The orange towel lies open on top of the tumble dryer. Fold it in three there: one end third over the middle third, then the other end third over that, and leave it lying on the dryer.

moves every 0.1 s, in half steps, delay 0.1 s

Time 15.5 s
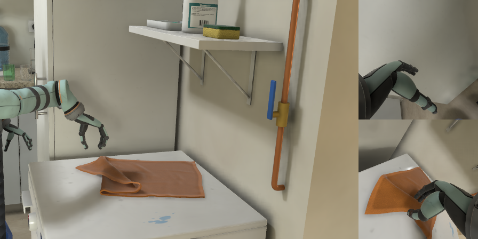C515 R434611582504600501595496531030t513518604i518561605m503561605e376566508 L333659698500600500408500462081t513510603i518411604m503411605e240610676

R460494529500492500500
R478494517
hold
hold
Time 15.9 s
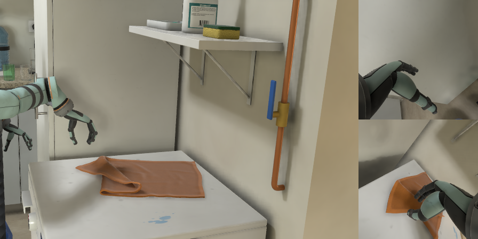C515 R425610588504600501593496536030t513518604i518561605m503561605e377567509 L333659698500600500408500462081t513510603i518411604m503411605e240610676

hold
hold
R499498502
hold
R499498502
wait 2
R497520508
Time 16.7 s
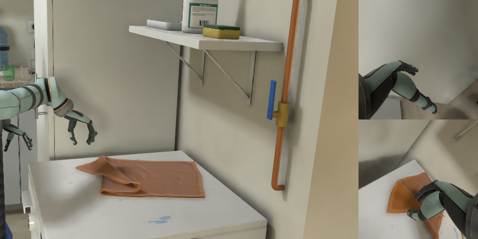C515 R425611589504600501593496536030t513518604i518561605m503561605e377567509 L333659698500600500408500462081t513510603i518411604m503411605e240610676

R495546516
R494560517
R494564517
R494560513
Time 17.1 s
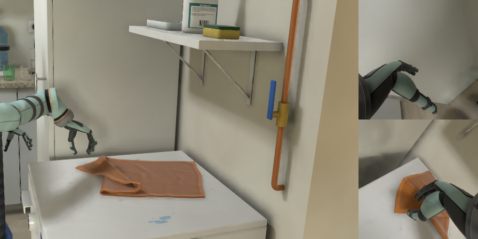C515 R425622591504600501593496536030t513518604i518561605m503561605e376576512 L333659698500600500408500462081t513510603i518411604m503411605e240610676

R496548507
R498534503
R500524500
R498512499
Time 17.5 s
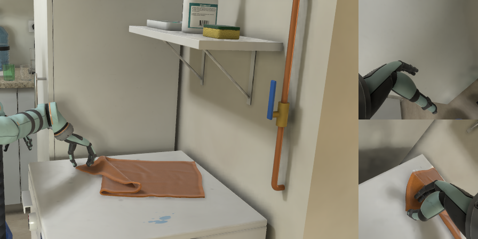C515 R424633593504600501593496536030t513518604i518561605m503561605e374585515 L333659698500600500408500462081t513510603i518411604m503411605e240610676

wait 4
R499498502
R499500502t500499500
R502500501502500501500t500504500i500495500m500496500
R503500502
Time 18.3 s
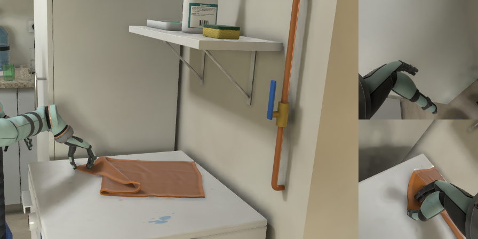C515 R424633593504600501593496536030t513518604i518560605m503561605e373585515 L333659698500600500408500462081t513510603i518411604m503411605e240610676

R505500503i500495500m500496500
R505500503t500503500i500495500m500496500
R505500503t500503500i500495500m500496500
R505502503i500495500m500496501
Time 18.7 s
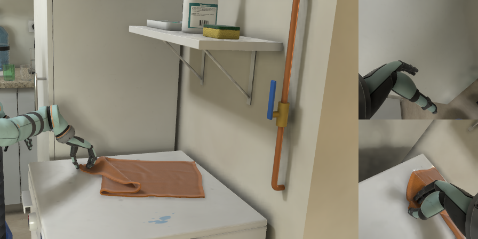C515 R426633593504600502593496536019t513523604i517553605m503554604e374585515 L333659698500600500408500462081t513510603i518411604m503411605e240610676

R505502503t500503500i500495500m500497501
R505500503t499503500i500495500m500497501
R505502503t499503500i500496500m500496500
R505502503t500504500i500495500m500496500
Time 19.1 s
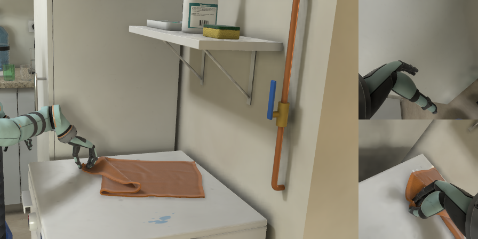C515 R427633594504600502593496536010t513526604i517547605m503549604e375586516 L333659698500600500408500462081t513510603i518411604m503411605e240610676

Rt500504500i500496500m500496501
Rt500504500i500496500m500497501
Rt500505500i500495500m500496501
Rt501506500i500495499m500495500
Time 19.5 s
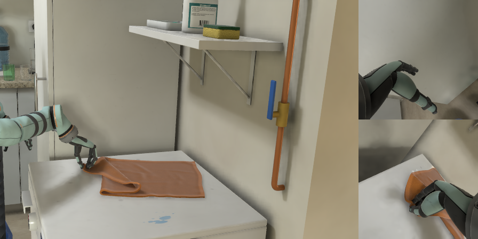C515 R428633594504600502593496536005t512527605i517544606m503545605e375586516 L333659698500600500408500462081t513510603i518411604m503411605e240610676

Rt501507499i500494498m500495500
Rt501504499i500497499
Rt502517495i499489496m501496498
Rt504529488i498482491m501493495
Rt505536482i497477488m501490494
R500498500
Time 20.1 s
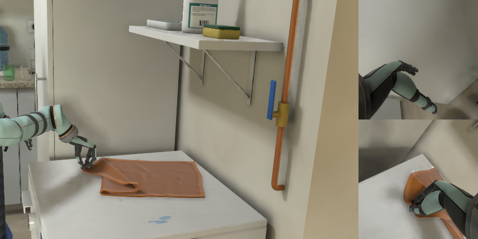C515 R428633594504600502593496536000t512529605i518541605m504541605e375586516 L333659698500600500408500462081t513510603i518411604m503411605e240610676

R503486502
R507472504
R513450506i497478487
R521430508499498502500
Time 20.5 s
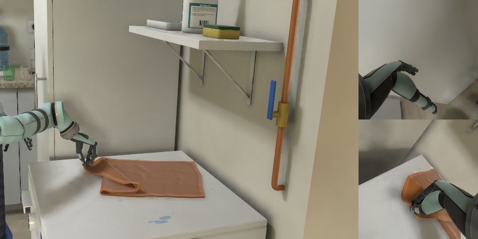C515 R430628595503600502593496536000t512529605i518541605m504541605e378583516 L333659698500600500408500462081t513510603i518411604m503411605e240610676

R533424516
R546424522
R558434527
R569446529499498502500
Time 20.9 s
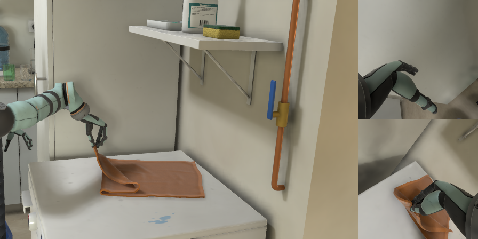C515 R440612599502600501593497537000t512529605i518541605m504541605e387576522 L333659698500600500408500462081t513510603i518411604m503411605e240610676

R574462532
R579480536
R580500534500498500500
R579520533
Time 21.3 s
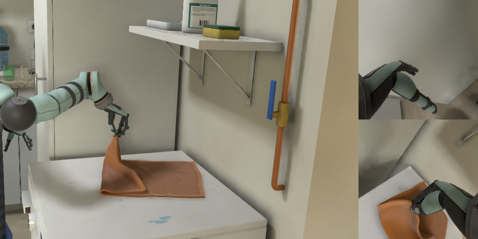C515 R457608606500600501592500538000t512529605i518541605m504541605e397576534 L333659698500600500408500462081t513510603i518411604m503411605e240610676

R569540529
R558560525498498499500
R543566518
R528564513
